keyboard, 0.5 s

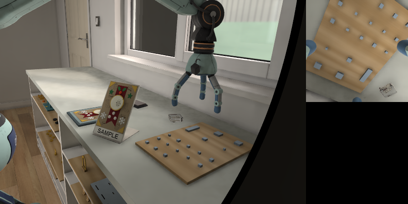R 149 204 648, 0 100 0, -60 0 80, 129, tips 0 -73 147, 63 36 147, -63 36 147. Base. Camera 373, 1 31 95, 100 -4 0

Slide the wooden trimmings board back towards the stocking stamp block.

esc
